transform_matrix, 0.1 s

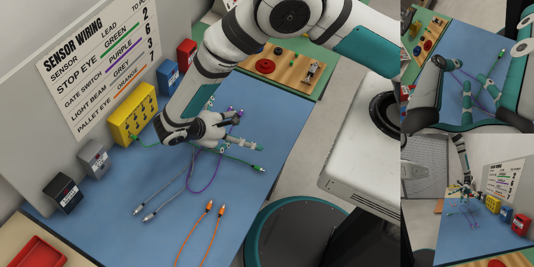R 435 70 139, -32 -69 -65, 28 58 -76, 42, tips 0 -29 146, 113 -37 129, 17 24 146, -17 23 147, -112 -37 129. Base. Camera 207 618 958, 30 -49 -82, -86 -51 -1
matrix: -0.905 0.278 -0.323 0.435 0.426 0.583 -0.692 0.070 -0.004 -0.764 -0.646 0.139; gripper: 0.042; thumb: 0.000 -0.029 0.146; index: 0.113 -0.037 0.129; middle: 0.017 0.024 0.146; ring: -0.017 0.023 0.147; little: -0.112 -0.037 0.129
base: 0.000 0.000 0.000

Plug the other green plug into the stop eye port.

matrix: -0.841 0.351 -0.411 0.412 0.541 0.540 -0.645 0.069 -0.004 -0.765 -0.644 0.135; index: 0.112 -0.036 0.129; ring: -0.018 0.024 0.146; little: -0.113 -0.037 0.130
